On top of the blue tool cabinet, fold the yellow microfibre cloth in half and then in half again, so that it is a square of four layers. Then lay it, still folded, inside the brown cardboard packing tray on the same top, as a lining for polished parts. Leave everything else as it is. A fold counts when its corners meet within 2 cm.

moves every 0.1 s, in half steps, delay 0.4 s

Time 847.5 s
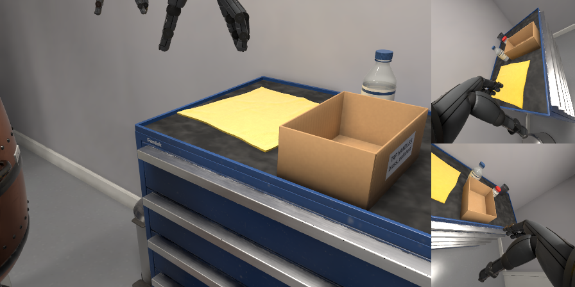C525 R493528387500600500600500507081t513490603i518589604m503589605r489590602e410432374 L445530486500600500400500493081t513510603i518411604m503411605r489410602e372426470

hold
R500502500 L500504500
R500512500e500514500 L500512500e500514500
R500526500e500528500 L500526500e498528499
R500540500e500540500 L500540498e500540500
R500548500e502544501 L500550498e505544503
R500554500e505548503 L498556500e508546506
R500548500e502544501 L498548500e505544503
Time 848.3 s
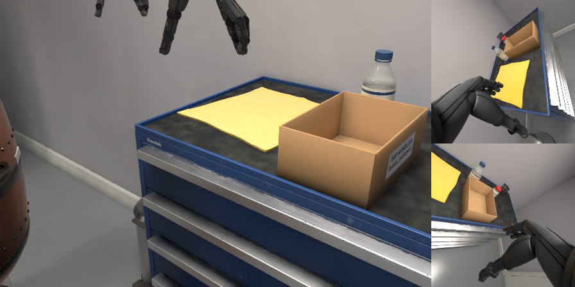C525 R493531387500600500600500506081t513490603i518589604m503589605r489590602e410435374 L445533487500600500400500493081t513510603i518411604m503411605r489410602e372429470

R498542500e500540500 L500540500e500540500
R498536499e498540499 L500536498e498540499
R500536498e498540499 L500538498e498540499
R500542500e500542500 L500542500e502542501
